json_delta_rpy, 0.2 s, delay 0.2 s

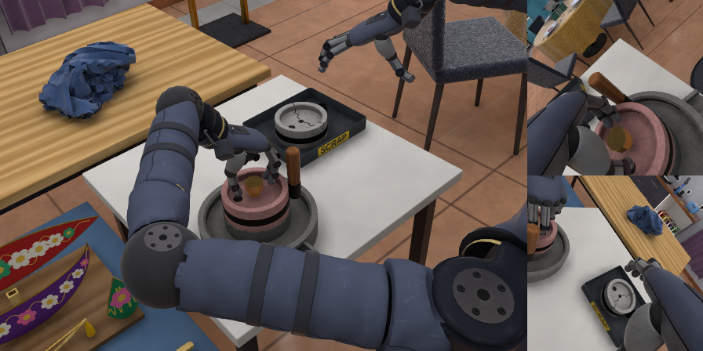R 522 -111 242, 0 0 -100, 88 48 0, 96, tips 15 -36 107, 21 129 107, 4 130 108, -13 131 104, -31 125 84. L 537 160 135, 0 0 -100, 13 99 0, 50, tips 15 -14 124, 24 -79 125, 6 -79 125, -10 -40 64, -22 -40 56. Camera -87 582 785, 62 -44 -65, -63 -77 -8

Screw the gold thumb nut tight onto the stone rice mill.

{"left": {"position": {"x": -0.7, "y": 0.3, "z": -0.1}, "rotation": {"roll": 0.1, "pitch": 0.2, "yaw": 18.7}, "little": {"little_x": 0.0, "little_y": 0.6, "little_z": 1.5}}}
